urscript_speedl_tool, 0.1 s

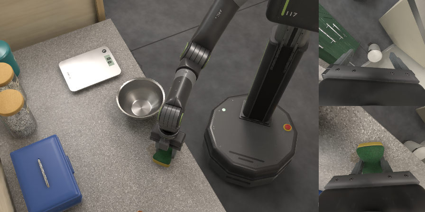R 33 1218 573, -5 99 -11, 92 0 -40, 48. L 570 1147 345, 0 100 0, 95 0 -32, 110. Camera 1238, 1 85 53, 100 -1 0

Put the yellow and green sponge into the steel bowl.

speedl(in_tool([-0.003, 0.009, -0.002, 0.00, 0.00, 0.00]), a=5) # right
rq_move(147) # right
speedl(in_tool([0.000, -0.001, 0.000, 0.00, 0.00, 0.00]), a=5) # left
rq_move(0) # left
